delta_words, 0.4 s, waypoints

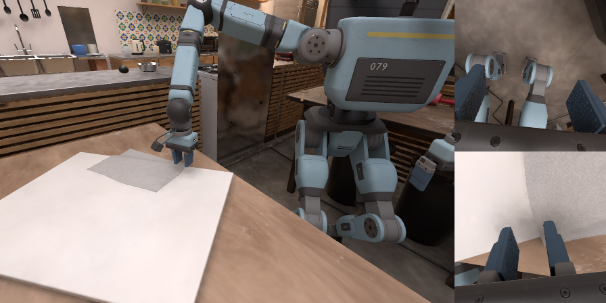R -139 386 633, 0 100 0, -92 0 38, 32. L 515 297 411, 0 100 0, -100 0 6, 94. Camera 1244, 1 48 88, 100 -3 0

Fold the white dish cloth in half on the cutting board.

R left 15 down 24 near 11 tipaway 0 L right 0
